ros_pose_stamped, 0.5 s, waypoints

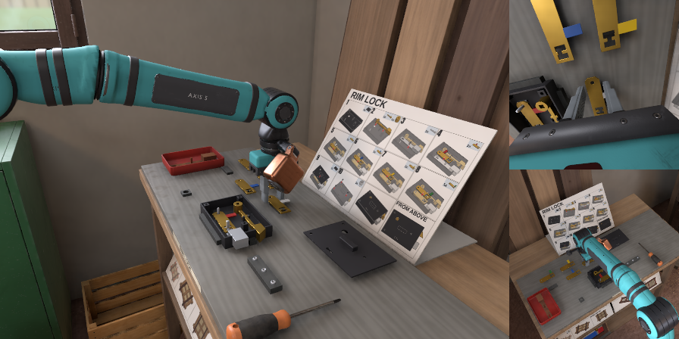R 833 21 42, 0 0 -100, 100 3 0, 33. Camera 464 -708 478, 37 84 -41, 92 -40 0
pose: {position: {x: 0.8326, y: 0.0207, z: 0.0425}, orientation: {x: -0.695, y: -0.719, z: 0.000, w: 0.002}}
gripper: {position: 0.0330}

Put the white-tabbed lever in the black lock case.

pose: {position: {x: 0.8326, y: 0.0207, z: 0.0365}, orientation: {x: -0.693, y: -0.721, z: -0.001, w: 0.002}}
